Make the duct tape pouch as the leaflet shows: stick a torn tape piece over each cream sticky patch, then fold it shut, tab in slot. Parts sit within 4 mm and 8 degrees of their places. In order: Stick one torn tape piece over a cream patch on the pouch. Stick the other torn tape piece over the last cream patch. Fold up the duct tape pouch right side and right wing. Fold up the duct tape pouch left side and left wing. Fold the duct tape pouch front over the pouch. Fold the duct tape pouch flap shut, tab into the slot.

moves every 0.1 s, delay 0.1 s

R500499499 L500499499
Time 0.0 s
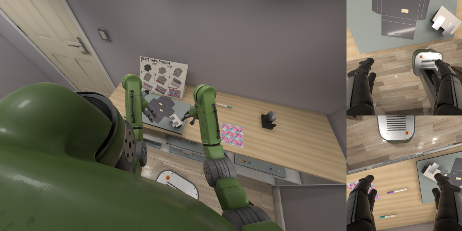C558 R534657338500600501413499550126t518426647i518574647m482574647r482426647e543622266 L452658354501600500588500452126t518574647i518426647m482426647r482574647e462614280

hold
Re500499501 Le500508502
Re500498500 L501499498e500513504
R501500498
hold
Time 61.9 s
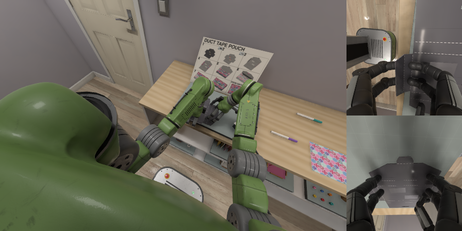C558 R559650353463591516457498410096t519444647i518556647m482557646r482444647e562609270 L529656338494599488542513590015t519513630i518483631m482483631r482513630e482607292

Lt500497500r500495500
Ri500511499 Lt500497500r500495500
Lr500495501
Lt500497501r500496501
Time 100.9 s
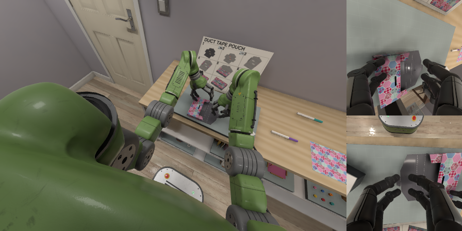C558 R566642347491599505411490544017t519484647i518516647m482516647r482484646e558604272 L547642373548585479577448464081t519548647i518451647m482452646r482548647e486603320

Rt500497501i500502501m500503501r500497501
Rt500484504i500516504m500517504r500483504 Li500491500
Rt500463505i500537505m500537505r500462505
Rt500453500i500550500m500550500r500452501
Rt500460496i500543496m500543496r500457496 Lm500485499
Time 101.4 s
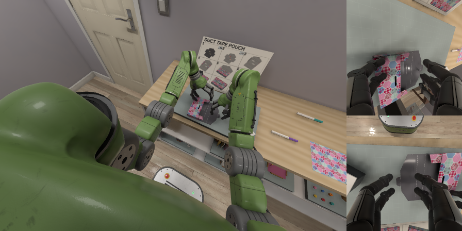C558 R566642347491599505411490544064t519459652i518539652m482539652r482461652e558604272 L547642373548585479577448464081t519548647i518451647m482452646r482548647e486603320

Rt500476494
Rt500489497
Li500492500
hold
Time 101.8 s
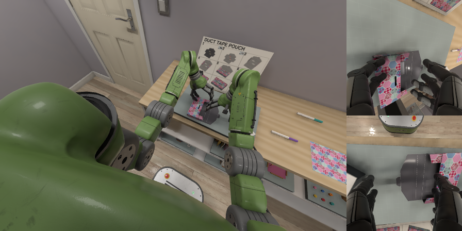C558 R566642347491599505411490544126t519426647i518573647m482573647r482427647e558604272 L547642373548585479577448464081t519548647i518451647m482452646r482548647e486603320

Lm500486499
Rt500511500i500495500m500495500r500505500
Rt500513500i500489500m500489500r500511500
Rr500511500 Li500493500
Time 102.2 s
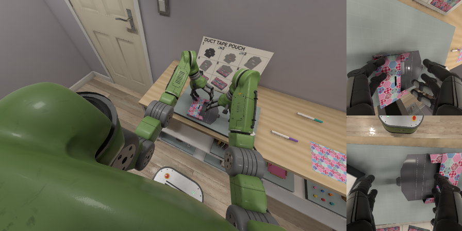C558 R566642347491599505411490544123t519432647i518570647m482571647r482429647e558604272 L547642373548585479577448464081t519548647i518451647m482452646r482548647e486603320

Rt500507499i500490499m500490499r500510499
Rt500506499i500490499m500490499r500510499
Rt500505500i500490500m500490500r500511500
Rt500505500i500489500m500489500r500512500
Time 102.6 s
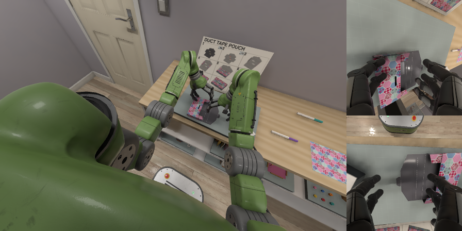C558 R566642347491599505411490544096t519443646i518555647m482555647r482445646e558604271 L547642373547585479577448464081t519548647i518451647m482452646r482548647e486603320

Rt500506500i500488499m500488499r500513498
Rt500507500i500489496m500489496r500512494 Li500494500
Rt500508500i500488490m500488490r500513488
Rt500508499i500487485m500487485r500512486
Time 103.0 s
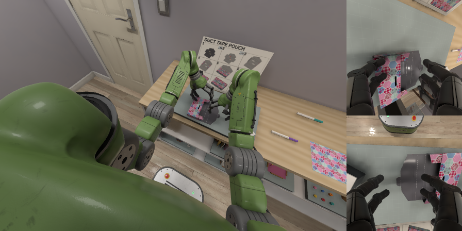C558 R566642347491599505411490544077t519450646i518543645m482543645r482459643e558604271 L547642373547585479577448464081t519548647i518451647m482452646r482548647e486603320

Rt500509496i500489488m500488488r500511490
Rt500509492i500490493m500489493r500510495
Rt500509489i500490498m500490498r500510499 Li500494500
Rt500511488i500489499m500489499r500512499
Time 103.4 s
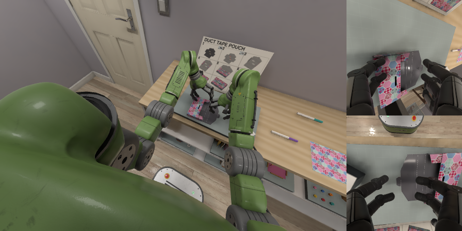C558 R566642347491599505411490544048t519463639i518527631m482526631r482475631e558604271 L547642373547585479577448464081t519548647i518451646m482452646r482548647e486603320

Rt500510492i500488500m500488500r500511500
Rt500508496i500495500m500495500r500506500 Li500495500
Rt500506499i500495500m500495500r500504500
Rt500505500i500497500
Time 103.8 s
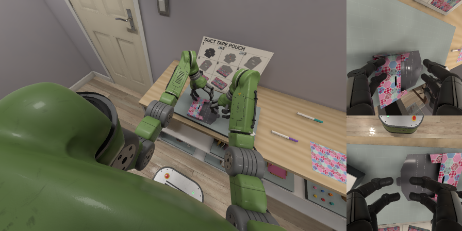C558 R566642347491599505411490544028t519474631i518517631m482517631r482484631e558604271 L547642373547585479577448464080t519548647i518451646m482452646r482548647e486603320

Rt500507500
Rt500507500
Rt500507500m500499500
Rt500506500 Lm500486500
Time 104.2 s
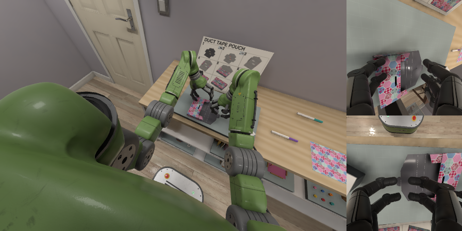C558 R566642347491599505411490544017t519482631i518515631m482515631r482485631e558604271 L547642373547585479577448464080t519548647i518452646m482452646r482548647e486603320

Rt500502498i500496498m500496498r500504498
Rt500502500i500499500m500499500r500501500
R501501499t500501500m500501500r500499500
R502503498i500502501m500502501r500498501
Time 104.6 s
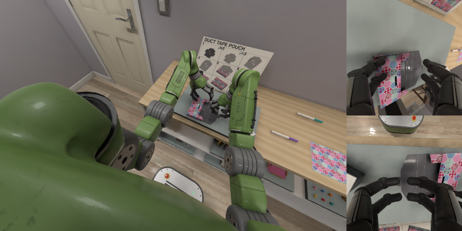C558 R567642346491599505411490544012t519485631i518513630m482513630r482487630e558604271 L547642373547586479577448464080t519548647i518452646m482452647r482548647e486603320

R503505498
R504506498i500501500 Lm500485499
R506508497 Li500495501
R506508497
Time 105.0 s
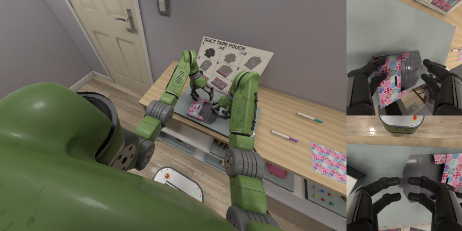C558 R568644346491599505411490544013t519486631i518514631m482514631r482486631e558605271 L547642373547586479577448464080t519548647i518452646m482452647r482548647e486603320

R505507498500500501500
R503505499
R503503499 Li500495500
R502502499
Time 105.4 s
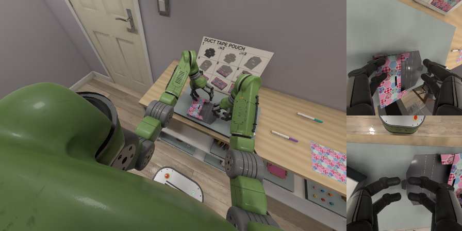C558 R570647345491599505411489544013t519486631i518514631m482514631r482486631e559607270 L547642374547586479577448464080t519548647i518452647m482452647r482548647e486603320

hold
Lm500484499
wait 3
R500503501
R499507501
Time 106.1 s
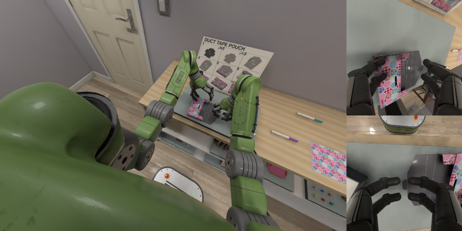C558 R570647345491599505411489544013t519486631i518514631m482514631r482486631e559608270 L547642374547586479577448464080t519548647i518452647m482452647r482548647e486603320

R499511501
R499515501
R499513501
R499509501
